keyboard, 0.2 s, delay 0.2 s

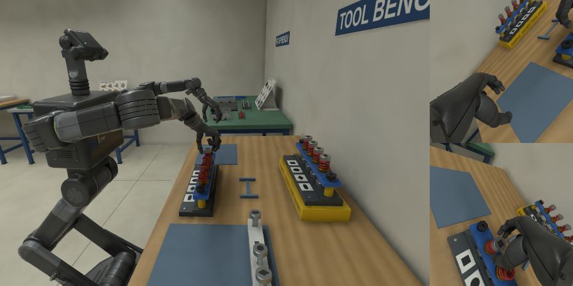R -44 384 954, -1 100 0, 87 0 50, 44, tips 15 17 124, 24 77 126, 6 76 126, -10 40 66, -22 39 59. L -32 338 1278, 0 100 0, -93 0 37, 50, tips 15 -14 124, 24 -80 125, 6 -80 125, -10 -40 66, -21 -39 60. Base. Camera 1359, -1 35 94, 100 4 0

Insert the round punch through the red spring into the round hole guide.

R> d5 r21 s20 middle 1 1 0 L> x1
